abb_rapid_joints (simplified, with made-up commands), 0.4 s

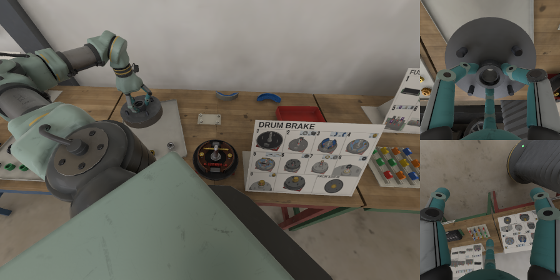R joints -10 122 25 108 -92 110 83, 363 -402 459, 0 0 -100, 0 100 0, 142, tips 0 -82 147, 71 41 147, -71 41 147. L joints 98 110 -105 96 -124 99 -60, 212 666 182, 0 -1 -100, 96 -27 0, 42, tips 0 29 146, 25 -16 146, -24 -14 146. Torso joints 493. Base. Head 48 54. Camera 73 60 678, 39 43 -81, 74 -67 0
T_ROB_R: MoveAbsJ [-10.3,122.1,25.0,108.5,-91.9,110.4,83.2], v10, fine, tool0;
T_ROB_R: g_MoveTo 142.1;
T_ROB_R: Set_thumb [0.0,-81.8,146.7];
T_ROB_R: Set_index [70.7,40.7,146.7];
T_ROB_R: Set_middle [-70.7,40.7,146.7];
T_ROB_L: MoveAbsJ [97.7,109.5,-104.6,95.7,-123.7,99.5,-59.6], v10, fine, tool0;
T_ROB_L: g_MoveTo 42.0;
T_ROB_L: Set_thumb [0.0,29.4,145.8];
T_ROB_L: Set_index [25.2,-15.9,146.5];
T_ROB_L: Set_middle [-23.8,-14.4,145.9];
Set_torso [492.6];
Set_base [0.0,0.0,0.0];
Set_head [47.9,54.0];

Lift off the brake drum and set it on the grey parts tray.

T_ROB_R: MoveAbsJ [-10.0,121.9,24.7,108.3,-92.0,110.6,82.7], v10, fine, tool0;
T_ROB_L: MoveAbsJ [98.3,108.4,-112.0,87.7,-118.7,89.9,-62.2], v150, fine, tool0;
T_ROB_L: g_MoveTo 27.3;
T_ROB_L: Set_thumb [0.0,-7.5,124.3];
T_ROB_L: Set_index [-18.4,11.3,110.5];
T_ROB_L: Set_middle [18.3,10.7,111.3];
Set_torso [491.8];
Set_base [0.0,0.1,0.0];
